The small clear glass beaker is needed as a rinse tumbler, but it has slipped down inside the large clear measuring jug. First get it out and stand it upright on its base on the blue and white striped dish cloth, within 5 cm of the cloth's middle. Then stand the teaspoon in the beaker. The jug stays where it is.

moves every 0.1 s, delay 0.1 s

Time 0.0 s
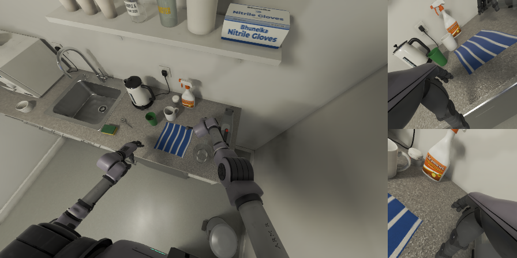C565 R514710348500600500529500596096t515488623i526605624m505606625r484606622l460602603e534614261 L408710302500600500471500404096t515512623i526395624m505394625r484394622l460398603e382634205

hold
B498502505
B494509516
B488518532
B481526548
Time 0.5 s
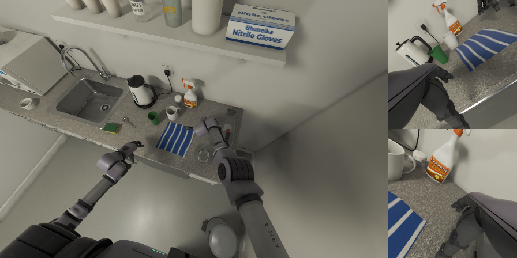C564 R516705352500600500526500597096t515488623i526605624m505606625r484606622l460602603e539609266 L412705303500600500474500403096t515512623i526395624m505394625r484394622l460398603e388629207

B476531560
B472535568
B471538573
B470538574
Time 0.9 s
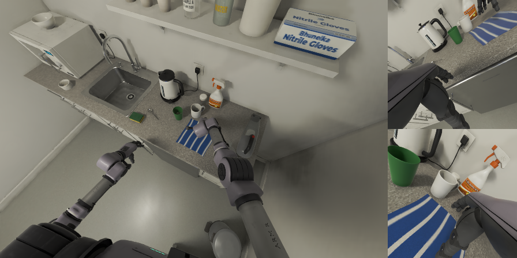C566 R510706347500600500527500596096t515488623i526605624m505606625r484606622l460602603e536610260 L406706298500600500474500404096t515512623i526395624m505394625r484394622l460398603e384630204

B473535568
B476531560
B481525548
B488517532
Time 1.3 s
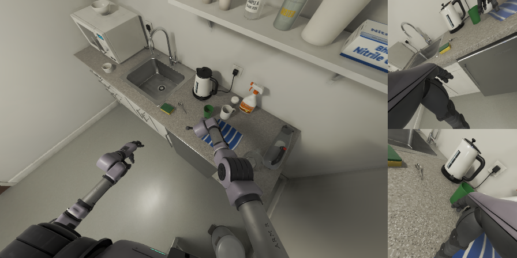C564 R511707351500600500527500596096t515488623i526605624m505606625r484606622l460602603e536611264 L406707303500600500473500404096t515512623i526395624m505394625r484394622l460398603e383631208

B494509517
hold
hold
hold
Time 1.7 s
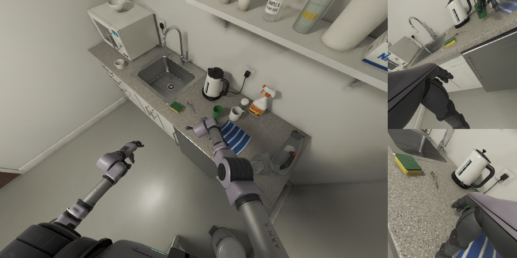C564 R515706351500600500530500595096t515488623i526605624m505606625r484606622l460602603e534610265 L409706307500600500470500405096t515512623i526395624m505394625r484394622l460398603e381630210

hold
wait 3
Rr500497501
Rr502477499l503488505
Rr505442480l509458503
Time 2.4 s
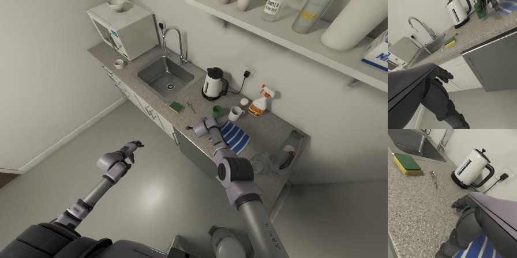C564 R515706351500600500530500595096t515488623i526605624m505606625r484606622l460602603e534610265 L409706307500600500470500405096t515512623i526395624m505394625r484394622l460398603e381630210

Rr505439455l513438480
Rr503460449l510450456
Rl504477455
Rr500499484
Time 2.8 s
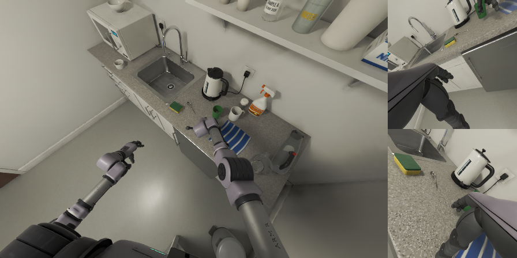C564 R515706351500600500530500595096t515488623i526605624m505606625r489541583l473540587e534610265 L409706307500600500470500405096t515512623i526395624m505394625r484394622l460398603e381630210

Rl500501492
R499497502500499500500t500502501i500498501m500498500r500500497l500500497
R497487509500495501500t500506501i499495501m500494500
R496476518501491502500t500509501i499491501m500491500
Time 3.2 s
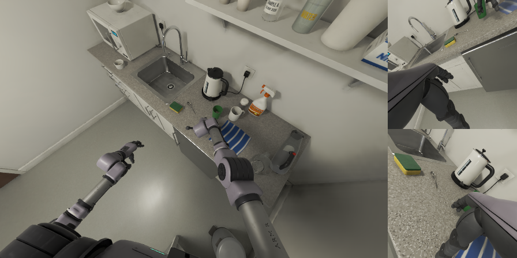C564 R515705352500600500530500596096t515488623i526605625m505606625r489540567l473538561e534610265 L409706307500600500470500405096t515512623i526395624m505394625r484394622l460398603e381630210

R500466527503490502500t500510501i499490500m500489500
R505462531506490501500t500510500i499490500m500489500
R514462532508493500500t500511500i499490500m500489500
R523466531509497499500t500511500i499490500m500489500
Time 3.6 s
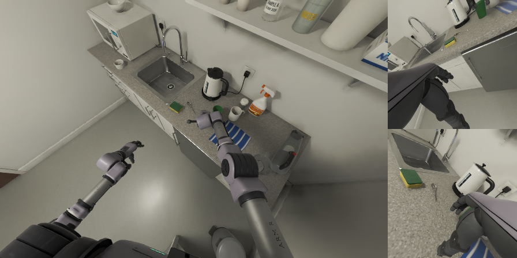C564 R515693361498600504517496599079t515499625i525593625m505594625r489540567l473538560e537605268 L409706307500600500470500405096t515512623i526395624m505394625r484394622l460398603e381630210

R530471528510501498500t500511500i499489500m500489500
R535476524511504497500t500512500i499489500m500489500
R541480521511506495500t500511500i499489500m500489500
R544485518511507495500t500510500i499489500m500488500
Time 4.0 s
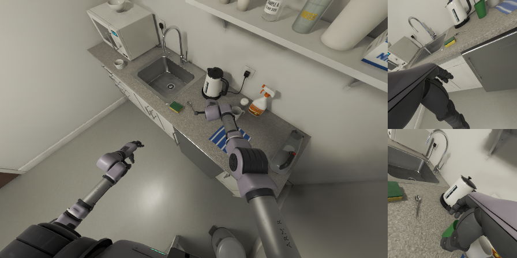C564 R527680374501598518516482597052t515513624i523580626m505580625r489540567l473538560e543599271 L409706307500600500470500405096t515512623i526395624m505394625r484394622l460398603e381630210

R546490514511507494500t500509500i499489500m500488500
R547492511511507493500t500509500i499489500m500488500
R546494508511505492500t500510500i499494500m500495500
R543496505510504491500t500509500i499494500m500495500
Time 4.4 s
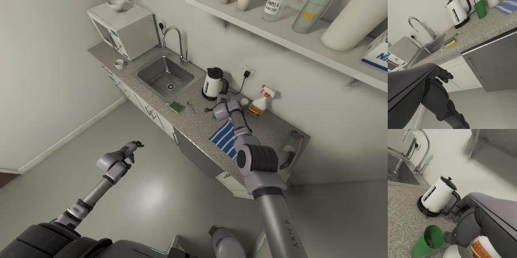C564 R546675380512594532523466591027t515524625i522567626m505566625r489540567l473538560e548597271 L409706307500600500470500405096t515512623i526395624m505394625r484394622l460398603e381630210

R538498503508502490500t500506499i500495499m500496499r500500499l500500499
R533498502507500490500t500499500i500498500m500499500l500500499
R529499501506498489500t500501500i500499500m500499500l500499500
R526498500505497489500t501510497i500495498m500496498r500500499l500500499
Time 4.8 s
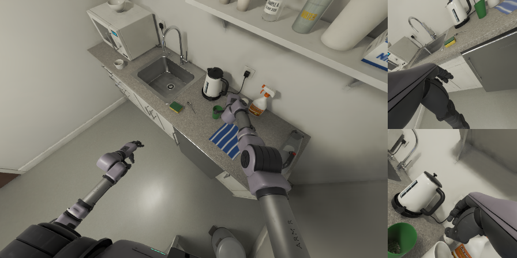C564 R563673382525587543520452585013t515532624i522560625m505561625r489540566l473538559e551598271 L409706307500600500470500405096t515512623i526395624m505394625r484394622l460398603e381630210

R522498500505495490500t499500500i500499500m500499500l500500499
R519496502505494491500t500499500i500501500r500500501l500500501
R517497501504493492500t499496501r500500501l500500501
R516497500503492492500
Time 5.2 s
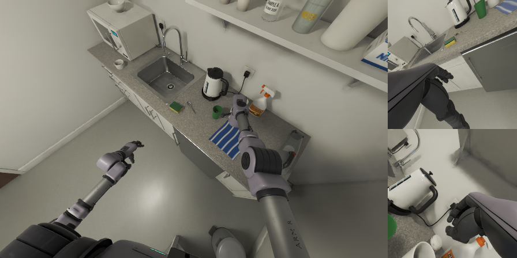C564 R573672383533579552506444582010t515534624i522559625m505559625r489540565l473538559e552601270 L409706307500600500470500405096t515512623i526395624m505394625r484394622l460398603e381630210

R514498500502491494500
R515500498501490496500
R518503494499490498500e505527485
R521504490497490499500
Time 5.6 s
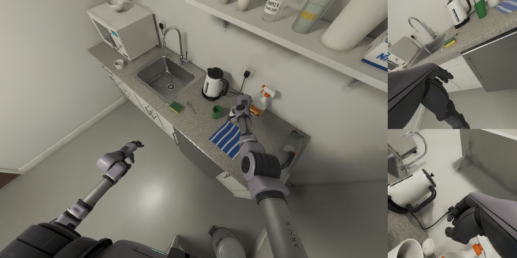C564 R579671383532575558491442581012t515533624i522561625m505560625r489540566l473538559e553606267 L409706307500600500470500405096t515512623i526395624m505394625r484394622l460398603e381630210

R523506481493490501500
R528505469490490502500
R527505458486492502500
R523502452484493501500
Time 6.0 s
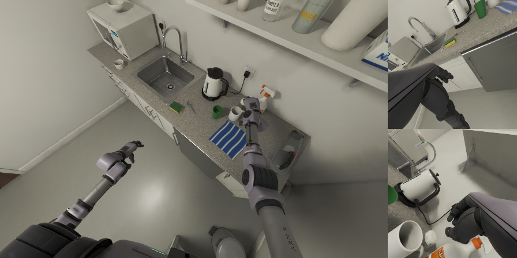C564 R589673375523581555479449584012t515533624i522561625m505560625r489540566l473538559e557621257 L409706307500600500470500405096t515512623i526395624m505394625r484394622l460398603e381630210

R517497450483496500500
R512495449483498499500
R508493448483500498500
R506492449483501498500
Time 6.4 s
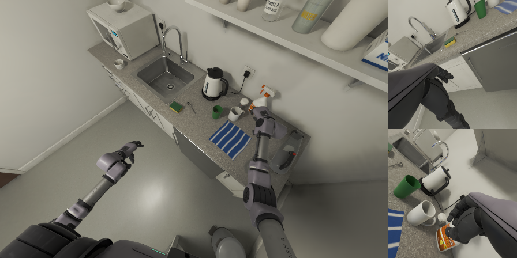C564 R596673353520591535474470592012t515533624i522561625m505560625r489540566l473538559e560634242 L409706307500600500470500405096t515512623i526395624m505394625r484394622l460398603e381630210

R505491449484502498500
R504492448484503498500
R502494447484503498500
R502497448485502498500
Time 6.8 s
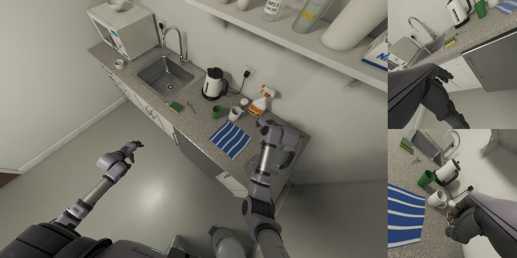C564 R599670330524596513476493597012t515533624i522561625m505560625r489540566l473538559e559641232 L409706307500600500470500405096t515512623i526395624m505394625r484394622l460398603e381630210

R501500449485502499500
R501503449485501500500
R500507448485500500500
R500511448485500500500
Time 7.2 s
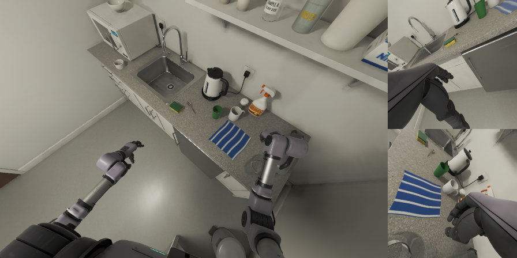C564 R599669307526596492480513597012t515533624i522561625m505560625r489540566l473538559e559646222 L409706307500600500470500405096t515512623i526395624m505394625r484394622l460398603e381630210

R499515452486500500500
R499517455487500500500
R499517461489500501500
R499514473492500501500
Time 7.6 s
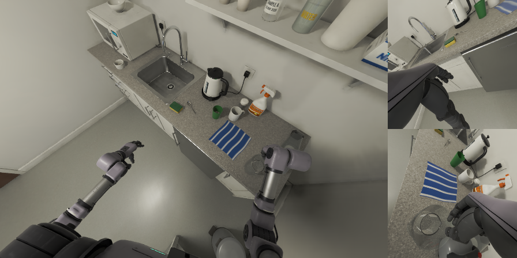C564 R599675285526593473481532593012t515533624i522561625m505560625r489540566l473538559e560649210 L409706307500600500470500405096t515512623i526395624m505394625r484394622l460398603e381630210

R500508486
R500503495498500500500
hold
hold
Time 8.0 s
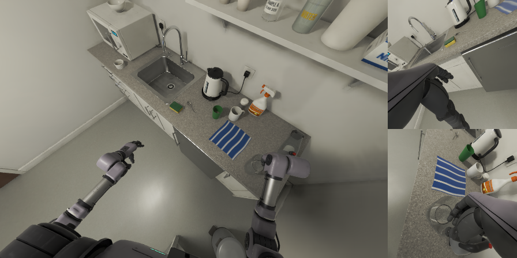C564 R599678277526591466481539590012t515533624i522561625m505560625r489540566l473538559e560650205 L409706307500600500470500405096t515512623i526395624m505394625r484394622l460398603e381630210

R500511499
R501523497
R501529497
R501529499
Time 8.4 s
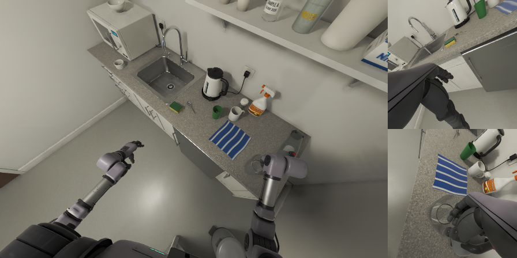C564 R599683277526590466481539590012t515533624i522561625m505560625r489540566l473538559e560651204 L409706307500600500470500405096t515512623i526395624m505394625r484394622l460398603e381630210

R500526500
R500523499
R500519500t500500501
R500515500
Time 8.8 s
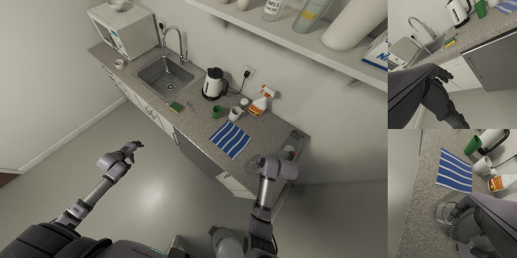C564 R599694276525590466481539590011t515534624i522561625m505560625r489540566l473538559e558651202 L409706307500600500470500405096t515512623i526395624m505394625r484394622l460398603e381630210

R500512500
R500510500501500500500
R500507501504500501500
R500506502507500502500
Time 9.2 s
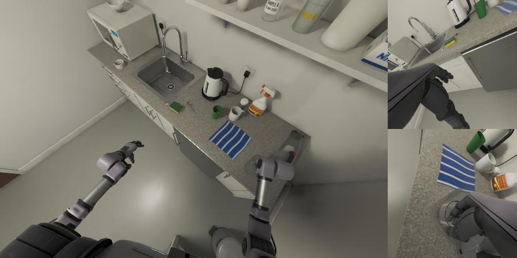C564 R599699276526591466481539590011t515534625i522561625m505560625r489540566l473538559e557651201 L409706307500600500470500405096t515512623i526395624m505394625r484394622l460398603e381630210

R500505503509500502500
R499504504510500502500t500503500i500498500m500498500
R499502504510500502500t500502499i500495500m500495500
R499501503509500502500
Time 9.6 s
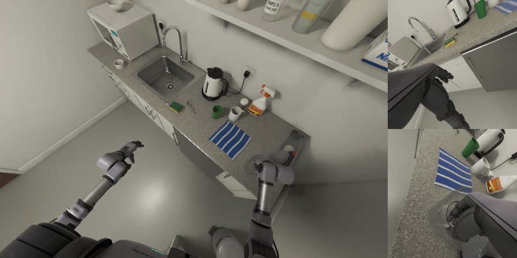C564 R599702278523595477480528594011t515534625i522560625m505560625r489540566l473538559e559652196 L409706307500600500470500405096t515512623i526395624m505394625r484394622l460398603e381630210

R500501501506500501500i500495500m500495500
Ri499495500m500495500
Rt500499500i500495500m500495500
Rt501506498i500497498m500498498r500500499l500500499
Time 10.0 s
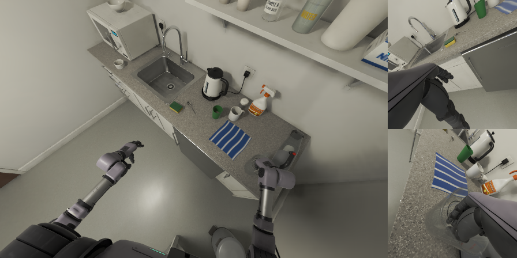C564 R599702279522596485480519596004t515535624i521555626m505554626r489540566l473538559e560652192 L409706307500600500470500405096t515512623i526395624m505394625r484394622l460398603e381630210

R500500500t502512496i500496497m500497497r500500497l500500497
Rt501512497i500498498m500498498
R500499500t501512496i500496498m500496498r500500497
R500495500502500501500t501512496i500494498m500495497r500500497l500500498
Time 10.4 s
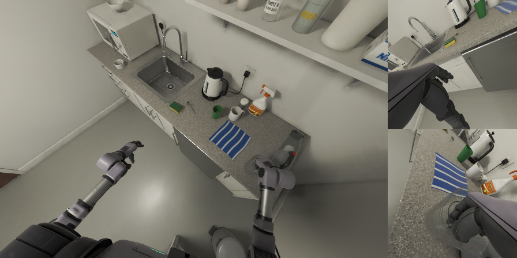C564 R599702279522596485480519596001t515537623i521553624m505553625r489540564l473538557e560652192 L409706307500600500470500405096t515512623i526395624m505394625r484394622l460398603e381630210

R500490499504500501500t501512496i499493498m500493497l500500498
R501486498506500501500t501512496i499492497r500500497l500500498
R501483497507500502500m500493497r500500497l500500498
R501480497509500502500t501512496i499491497m500492496l500501498
